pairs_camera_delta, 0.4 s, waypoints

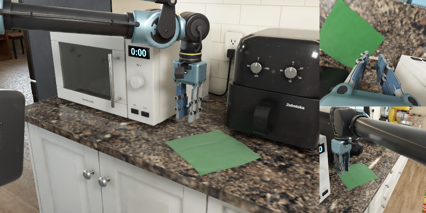R 85 18 929, -1 93 36, -79 -23 57, 30. Camera 434, 0 -93 -36

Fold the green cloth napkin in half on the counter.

position x=+29 y=+44 z=+26 rotation rx=-0.1 ry=+24.3 rz=+9.3
